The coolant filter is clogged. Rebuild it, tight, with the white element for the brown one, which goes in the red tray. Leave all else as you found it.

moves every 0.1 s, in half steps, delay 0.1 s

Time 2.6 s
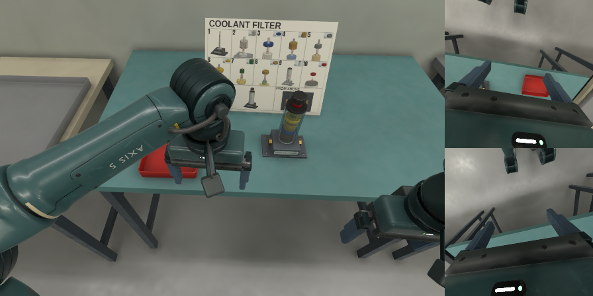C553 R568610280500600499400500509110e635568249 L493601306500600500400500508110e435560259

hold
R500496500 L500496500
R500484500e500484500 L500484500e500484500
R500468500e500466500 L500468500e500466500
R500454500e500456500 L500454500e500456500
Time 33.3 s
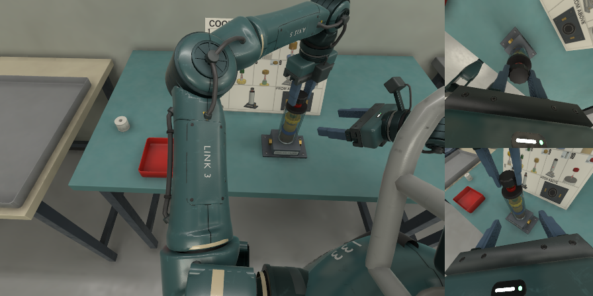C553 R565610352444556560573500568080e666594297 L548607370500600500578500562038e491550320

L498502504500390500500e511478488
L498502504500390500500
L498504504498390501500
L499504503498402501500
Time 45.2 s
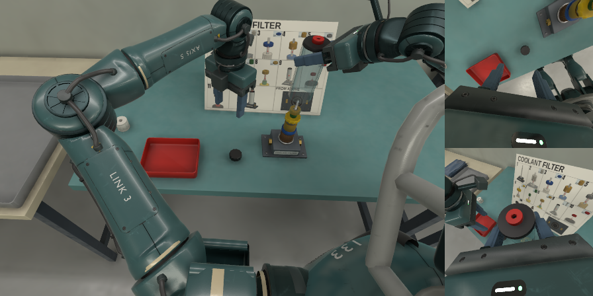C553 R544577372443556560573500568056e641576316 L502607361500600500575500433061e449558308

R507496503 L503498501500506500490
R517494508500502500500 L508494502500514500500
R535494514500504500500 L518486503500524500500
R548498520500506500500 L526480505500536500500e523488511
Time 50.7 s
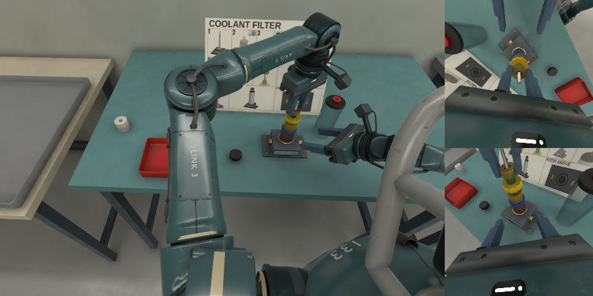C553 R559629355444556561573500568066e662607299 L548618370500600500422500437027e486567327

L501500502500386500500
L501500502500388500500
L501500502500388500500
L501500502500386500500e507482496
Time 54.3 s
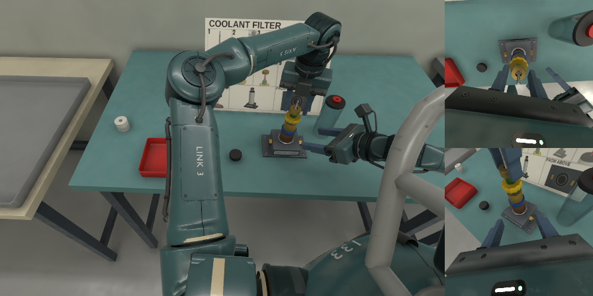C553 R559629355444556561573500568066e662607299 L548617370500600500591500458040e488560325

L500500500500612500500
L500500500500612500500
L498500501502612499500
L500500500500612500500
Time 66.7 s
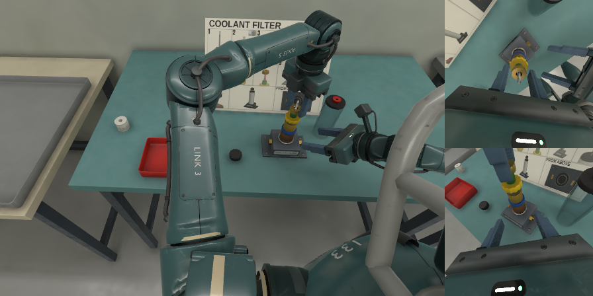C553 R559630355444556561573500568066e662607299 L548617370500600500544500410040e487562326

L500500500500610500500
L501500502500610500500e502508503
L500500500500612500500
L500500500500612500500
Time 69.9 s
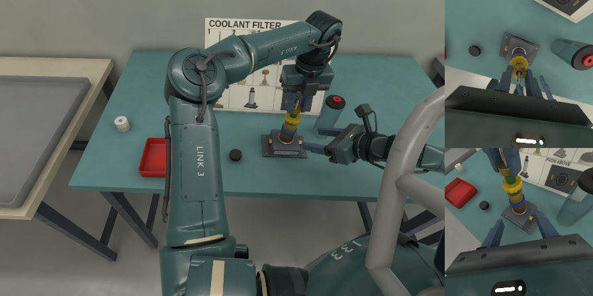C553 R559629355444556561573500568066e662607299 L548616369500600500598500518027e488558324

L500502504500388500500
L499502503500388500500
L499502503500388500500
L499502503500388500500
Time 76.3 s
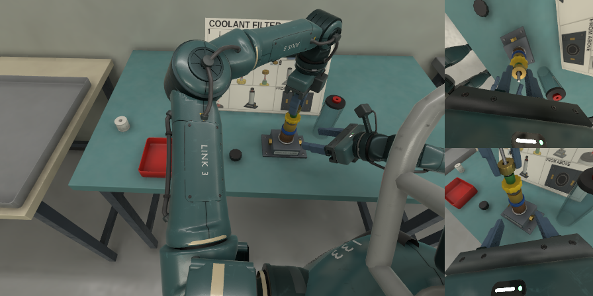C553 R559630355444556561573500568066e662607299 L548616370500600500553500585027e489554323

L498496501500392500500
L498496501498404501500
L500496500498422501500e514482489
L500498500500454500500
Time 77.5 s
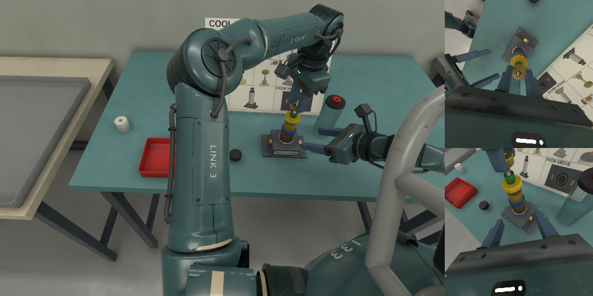C553 R559630355444556561573500568066e662607299 L548613370500600500467500594027e493549319

L492456503500504500500
L480462505500510500500
L461486513500520500500
L442510520500530500500
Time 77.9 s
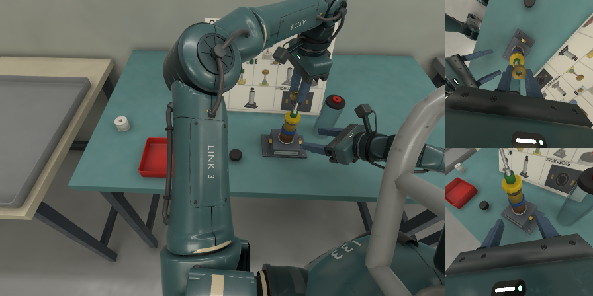C553 R559630355444556561573500568066e662607299 L545604371500600500472500596027e492546318

L424534526500540500500
L416550528500546500500
R496502505 L418560527500546500500
R489504512 L426568525500546500500
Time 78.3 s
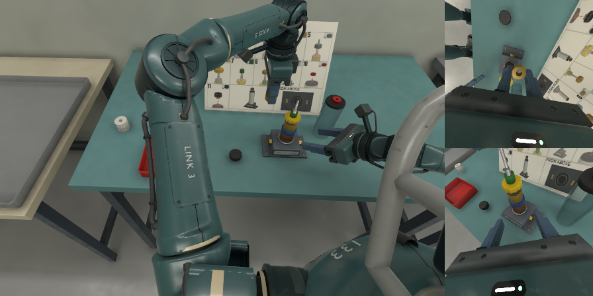C553 R559630355444556561573500568066e662607299 L528612376500600500503500600027e481551319

R479508523 L439580519500548500500
R468510532 L451592516500548500500
R461512540 L460598515502548499500
R459512544e459500533 L465600512502546499500
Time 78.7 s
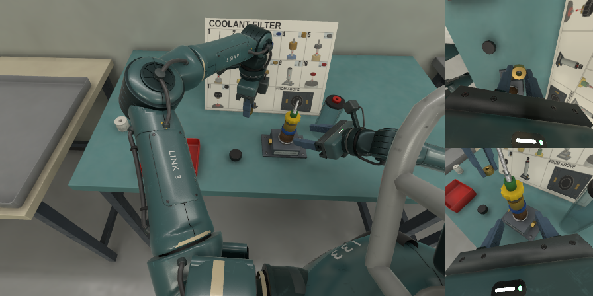C553 R554631361444556560573500568066e657608303 L516631380500600499537501593027e471560322

R463510539e463498528 L470596509501542502500
R470506531 L475588509501536502500
R481506519 L483570506500524500500
R490502511500498500468 L490552504502512499500
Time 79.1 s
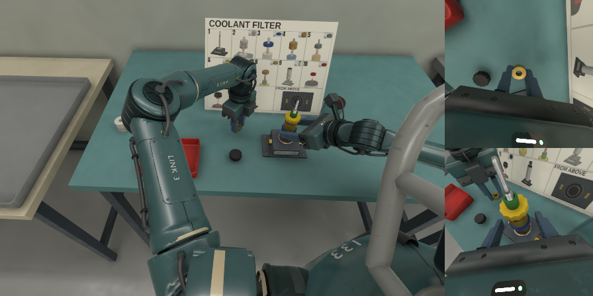C553 R546633369444556560573500568066e649609309 L509651382500600499563501578027e468572324

R496500505 L497532502502506499500
L500518500500502500500
L500510500
hold
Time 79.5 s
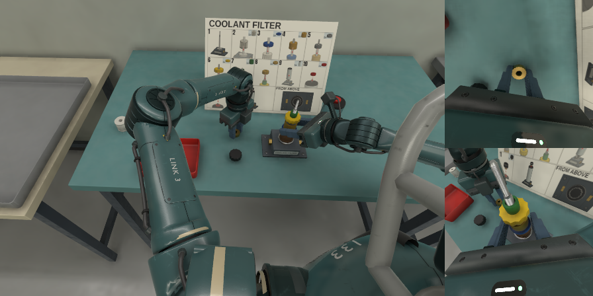C553 R546634370443556560573500569044e647609310 L509657382500600500566500575027e468576325

hold
hold
hold
R500496500 L500506500500500500524
R500492500
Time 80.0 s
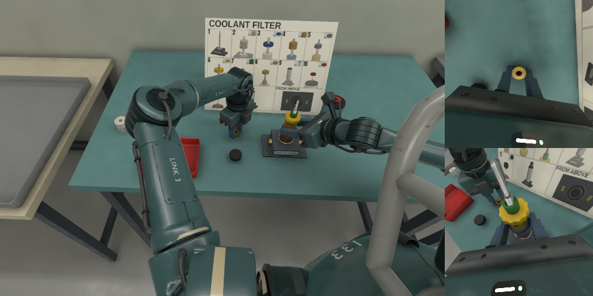C553 R546634370443556560573500569043e647609310 L509657382500600500566500575027e468576325

R498484501 L500502500
R500476500 L498500497
R500466500 L498490497500502500500
R500458500 L496476498501508502500
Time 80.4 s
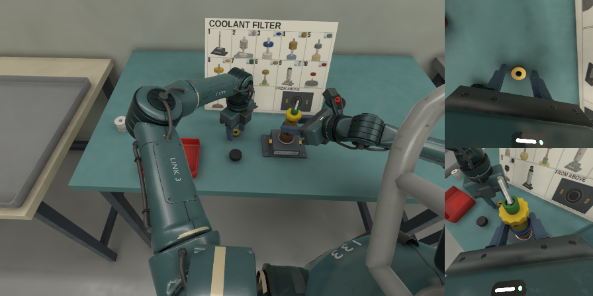C553 R546630370443556560573500569043e647607311 L509658382500600500566500575051e468576325

R500452500 L493458500504520502500e492470491
R500448500501500502500 L489448497508532505500
R500448500 L485444498511548507500
R500448500 L482446497514560510500
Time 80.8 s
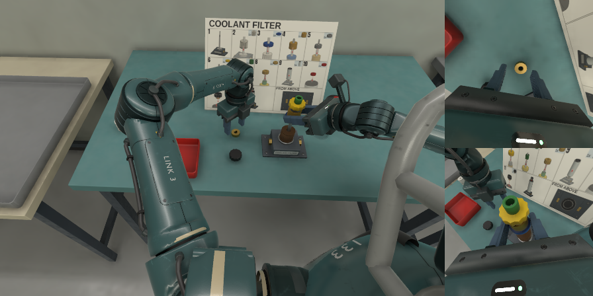C553 R546621370443556560573500569043e647602312 L507650382498600503576499565051e466571323

R500448500 L479444497517564508500
R500450500 L482444497518564506500
R500448500e500464504 L483448499517560504500
R500452500e498466504 L485454498514554503500e462484469
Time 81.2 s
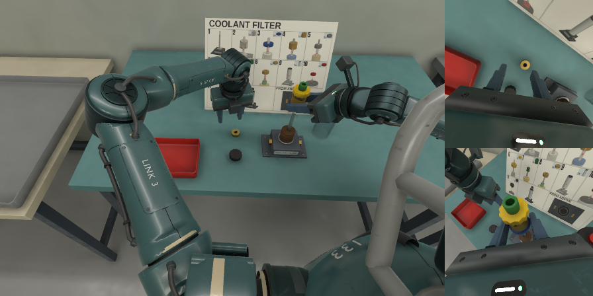C553 R545609370443556560573500569043e647597313 L503636382497598518598499518051e458565317

R503460501 L489466497510542501500
R502468499 L494478499507528500500
R500482500 L497490499504514500500
hold
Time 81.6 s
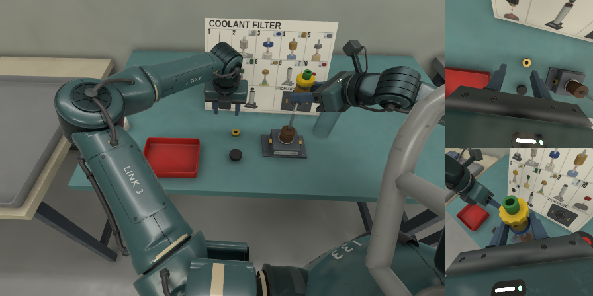C553 R546601370443556560573500569043e646591314 L501630381502597525600500491051e451562312

R500498500
hold
R500498500
hold
L502500499500502500513
R504500500 L507500496503504501500
R511500498 L516500492506506499500
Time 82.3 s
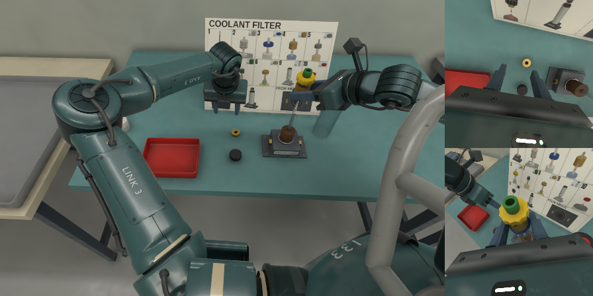C553 R546600370443556560573500569043e646590314 L501630381503597526599500489055e450562312

R521498496 L529498487512512497500
R530498495 L545498481520518495500
R540500496 L564500474528526492500
R551500494 L579506468533532489500
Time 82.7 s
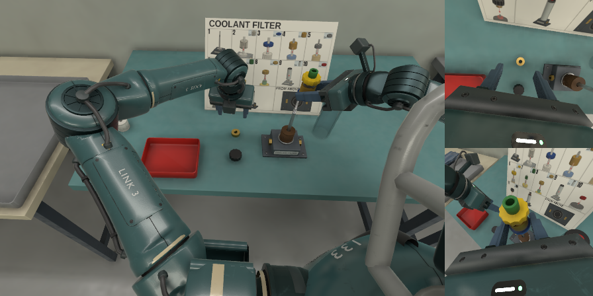C553 R550600369443556560573500569043e650591312 L507630378508594534598499480064e449562310

R558500495 L589512461537536487500e493506497
R562498494 L594518458537540484500e498514504
R564500493 L590520459534538483500
R562500494 L577522464527532483500
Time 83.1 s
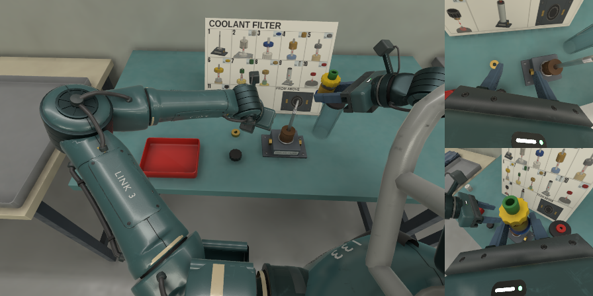C553 R562600368443556560573500569043e659592305 L526632371528580553589499454064e447564309

R553500495 L560518472521526485500
R546500495 L544516480516520488500
R536498497 L528508488512512493500
R527498498 L515504493507506496500
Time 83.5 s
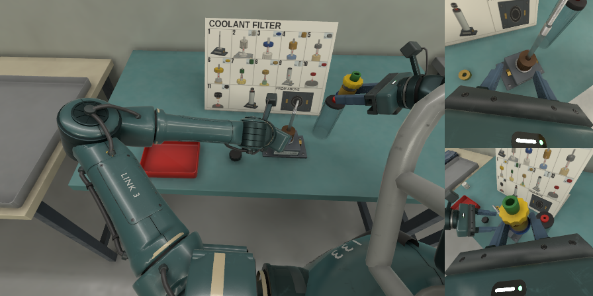C553 R574601367443556560573500569043e667593297 L540636364547567557578499437064e446573312

R516500499 L507502496
R506500499
R502500499
hold
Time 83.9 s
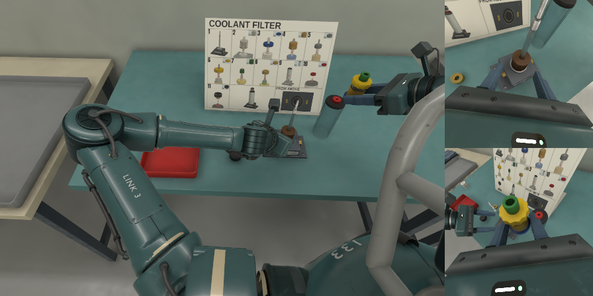C553 R578600367443556560573500569043e669593294 L542637363550565558576500435064e446575313

hold
L506502506
L510506513e514498510
L520512521e523502519
L527514528e528506523
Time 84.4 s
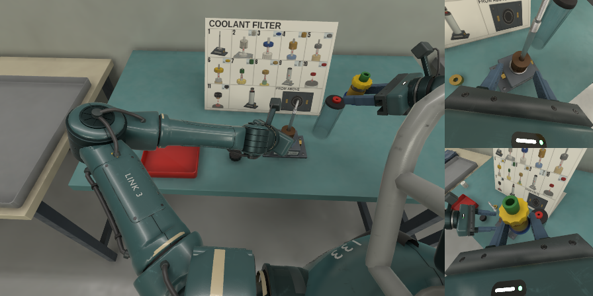C553 R578600367443556560573500569043e669593294 L543637364549565558576500435064e448575314

L528514530e531510523
L524512527e532506520
L517508520e520502513
L511504510e511502507
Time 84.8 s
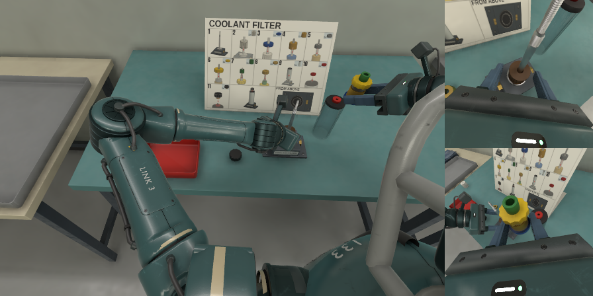C553 R578600367443556560573500569043e669593294 L548640370549565558576500435064e454577319

R500498500 L505500504e504500502
hold
hold
L500500500500500500468
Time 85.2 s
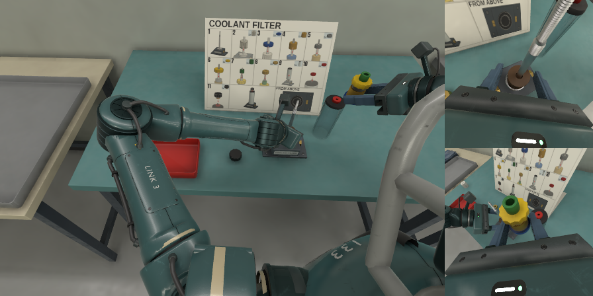C553 R578600367443556560573500569043e669593294 L550641372549565558576500435064e456577320

hold
hold
hold
hold
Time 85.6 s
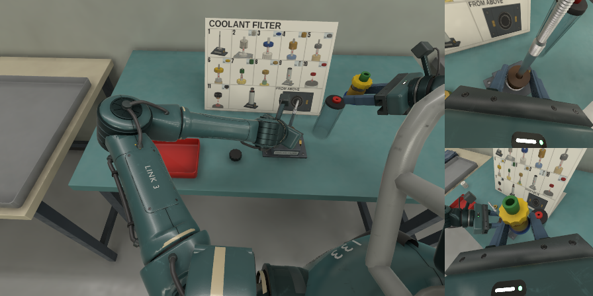C553 R578600367443556560573500569043e669593294 L550641372549565558576500435041e456577320

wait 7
L500498500
L500492500
L500480500
L500468500
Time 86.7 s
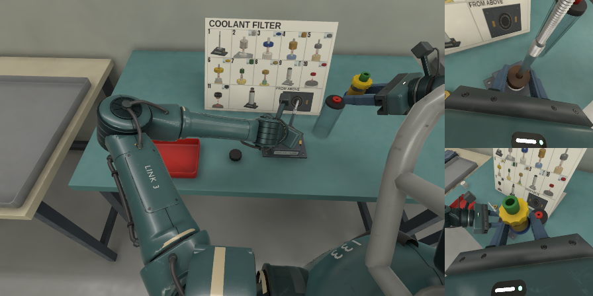C553 R578600367443556560573500569043e669593294 L550640372549565558576500435040e456576320

L500454500e499464491
L499442498e499454487
L499436498e499450484
L499434498e498452482
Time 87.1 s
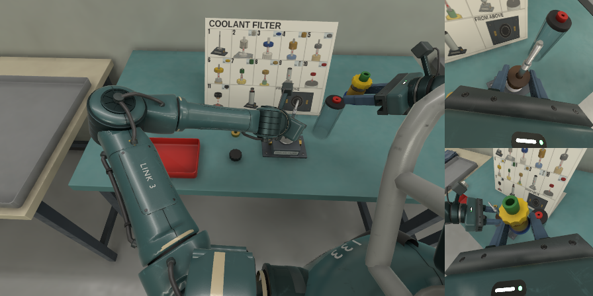C553 R578600367443556560573500569043e669593294 L550631372550565558576500435040e456569318

L499432498e497454480
L499432498e499456479
L499430498e498458478
L499430498e499464479
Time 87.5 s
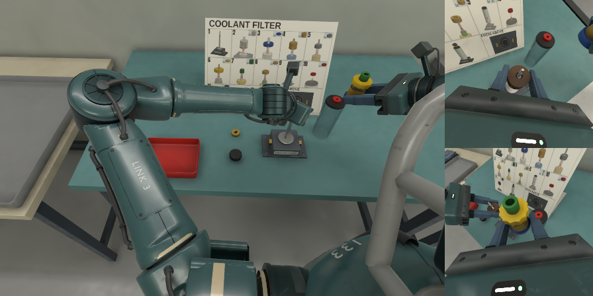C553 R578601367443556560573500569043e669593294 L550616372550565558576500435040e455559314

L501436497500502500500e498470482
L499444498e498476485
L500458500e500482488
L500474500
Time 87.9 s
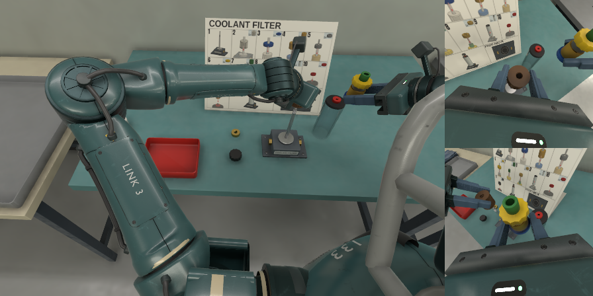C553 R578600367443556560573500569043e669593294 L550602372550565558576500435040e455552309

L500488500
hold
hold
hold
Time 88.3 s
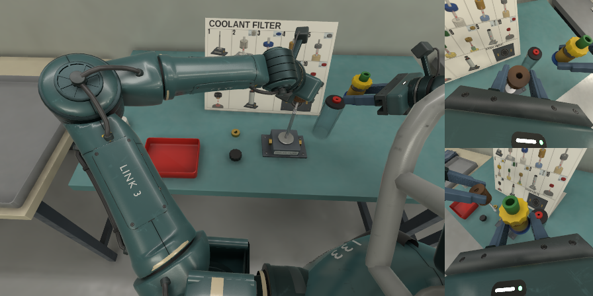C553 R578600367443556560573500569043e669593294 L550599372550565558576500435040e455551308

L489500497
L474502492500498500500
L450502484500496500500
L430504478500496500500
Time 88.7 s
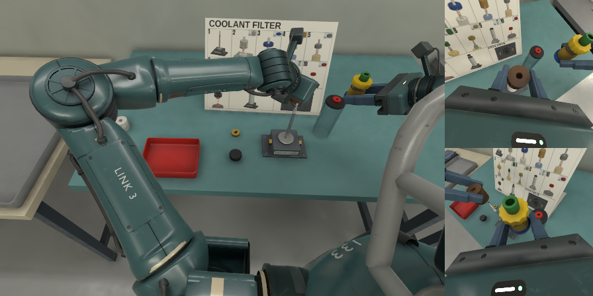C553 R578600367443556560573500569043e669593294 L546599371549565558576500435040e453552307

L410508473500494500500e429524445
L402516474500494500500e422532435
L399526478500494500500e427546435
L400536482500494500500e430558433
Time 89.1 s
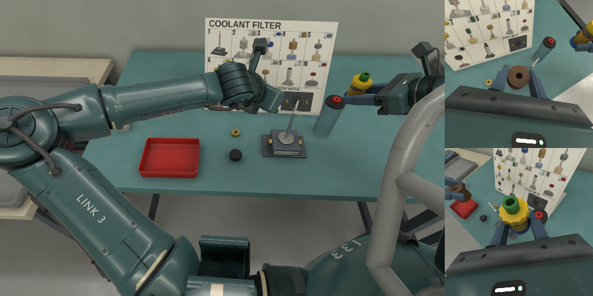C553 R578600367443556560573500569043e669593294 L526602365547564561579500439040e438557296

L399542485500494500500e438564430
L400544487498494501500e445574430
L401546488498494501500e454580430
L401546488501492502500
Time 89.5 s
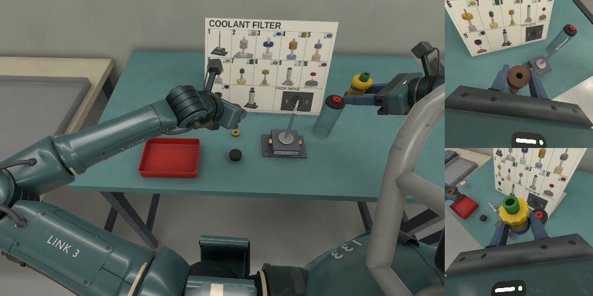C553 R578600367443556560573500569043e669593294 L504611362545564562582499442040e424572281

L400546487500492500500
L401546488500494500500
L404552494500494500500
L409556498498494501500
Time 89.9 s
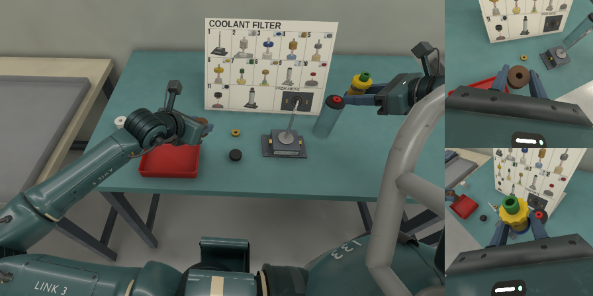C553 R578600367443556560573500569043e669593294 L483621359541564565584500446040e417587264

L417562502500494500500
L426564506500494500500
L440554506500494500500
L457542506
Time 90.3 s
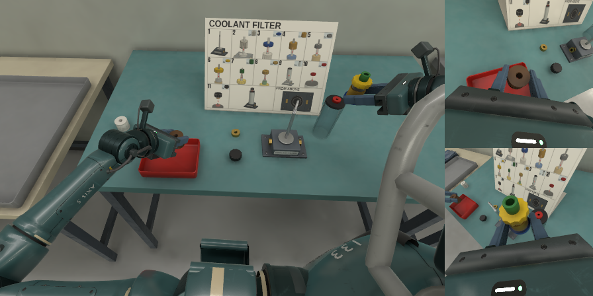C553 R578600367443556560573500569043e669593294 L465635360539564566587499450040e417594254

L474524504501498502500
L487512501
L496504500500498500500
hold
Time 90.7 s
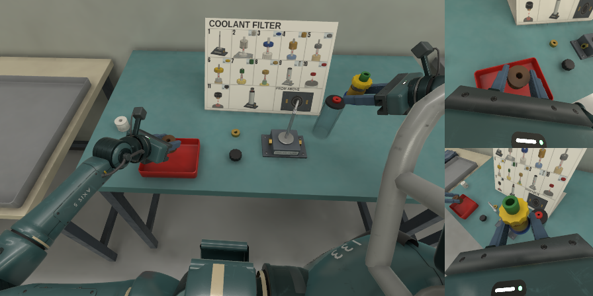C553 R578600367443556560573500569043e669593294 L460639360537564567587500451040e417595253

hold
L500506500
L500514500
L500528500e498488508
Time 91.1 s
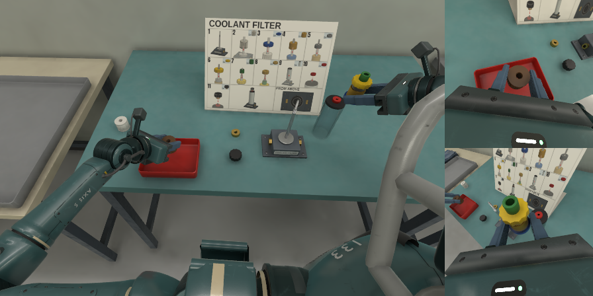C553 R578600367443556560573500569043e669593294 L460640360537564567588500452040e417595253

L500540500
L500544500
L500540500
L500528500
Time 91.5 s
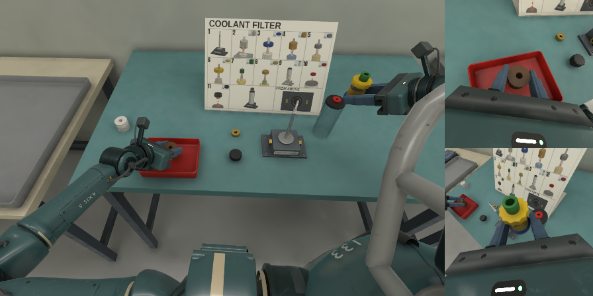C553 R578600367443556560573500569043e669593294 L460649360537564567588500452040e416593255

L500518500500500500523
L500510500
hold
hold
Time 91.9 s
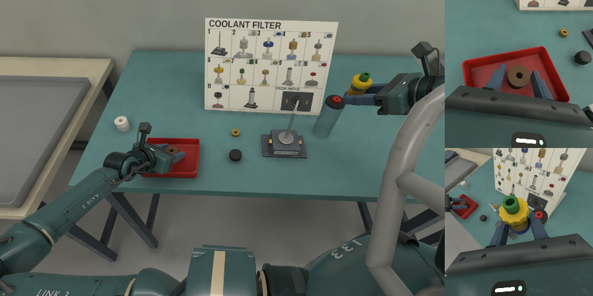C553 R578600367443556560573500569043e669593294 L460652360537564567588500452053e417592257

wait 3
L500498500
L500494500
L500480500
L497464499
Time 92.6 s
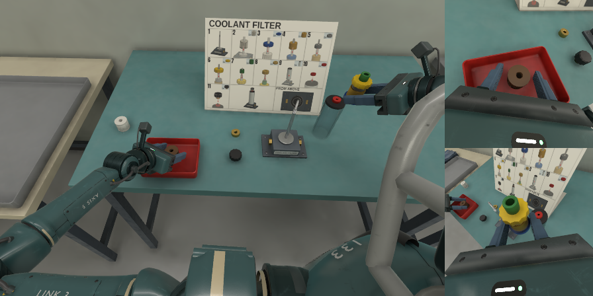C553 R578600367443556560573500569043e669593294 L460652360537564567588500452063e416592256

L493452500
L483446503
L462456512500496500500
L439474519500492500500
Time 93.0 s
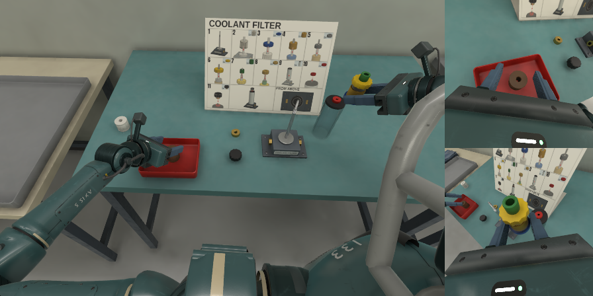C553 R578600367443556560573500569043e669593294 L458642361537564567588500452063e416593253

L416494524500490500500
L400506529500490500500
L395512532500490500500
L393514533500488500500
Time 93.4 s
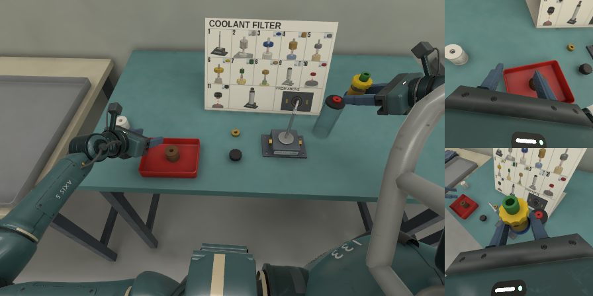C553 R578600367443556560573500569043e669593294 L444640365533564569590500457063e416593254

L392514531500488500500
L396514529500488500500
L410512525500490500500
L428510521501492502500
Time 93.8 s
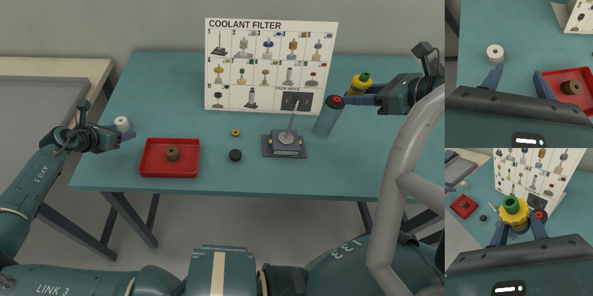C553 R578600367443556560573500569043e669593294 L418643372527564572594499466063e417590261

L453506515501494502500
L475504509
L488502503500498500500
L494500501
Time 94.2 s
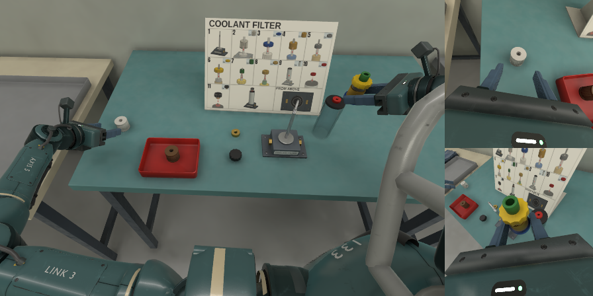C553 R578600367443556560573500569043e669593294 L407644376524564573595500469063e418589267

hold
hold
hold
L501504506
L504508514
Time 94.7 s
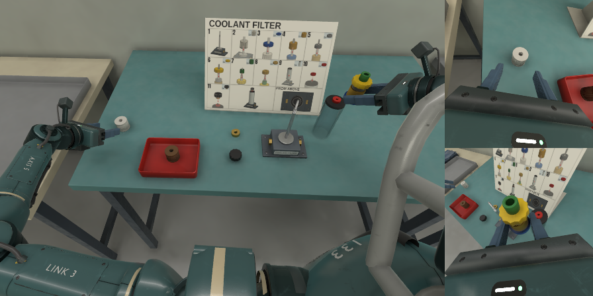C553 R578600367443556560573500569043e669593294 L406644376523564573595500470063e418589268

L507516526
L512524538
L515528547
L516528552
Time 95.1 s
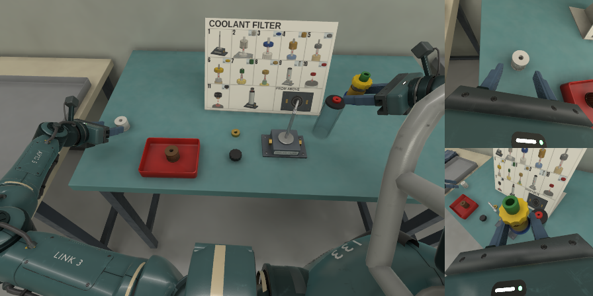C553 R578600367443556560573500569043e669593294 L408648381523564573595500470063e419588274

L514524545
L510518536
L505510523
L503502512
